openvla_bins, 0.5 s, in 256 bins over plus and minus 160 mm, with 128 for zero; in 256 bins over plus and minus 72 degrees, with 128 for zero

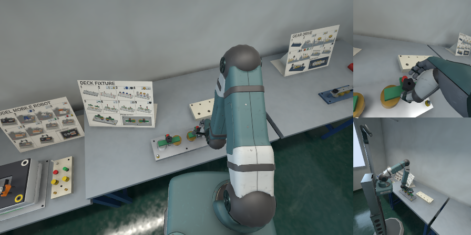R 131 68 937, -34 33 88, 41 -79 46, 51, tips 15 14 124, 24 80 125, 6 79 125. Base. Head 2 58. Camera 947, 0 -53 -85

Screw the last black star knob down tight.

127 127 128 123 136 62 136 128 128 128 128 128 128 128 128 128 128 128 128 128 128
